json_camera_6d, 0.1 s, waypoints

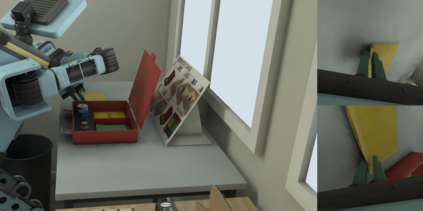R -358 -9 1844, 51 76 41, 84 -54 -4, 14. L -397 -80 2026, 49 77 41, 85 -53 -3, 8. Base. Camera 1533, 7 -93 -36
{"right": {"position": [-0.358, -0.009, 1.844], "rotation": [-0.188, -0.366, 0.911, 0.842, -0.538, -0.042], "gripper": 0.014}, "left": {"position": [-0.397, -0.080, 2.026], "rotation": [-0.198, -0.361, 0.911, 0.846, -0.532, -0.027], "gripper": 0.008}, "base": [0.000, 0.000, 0.000]}

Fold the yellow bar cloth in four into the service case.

{"right": {"position": [-0.358, -0.008, 1.844], "rotation": [-0.189, -0.365, 0.912, 0.849, -0.527, -0.034], "gripper": 0.016}, "left": {"position": [-0.398, -0.081, 2.027], "rotation": [-0.198, -0.360, 0.912, 0.851, -0.525, -0.022], "gripper": 0.016}, "base": [0.001, 0.000, 0.000]}
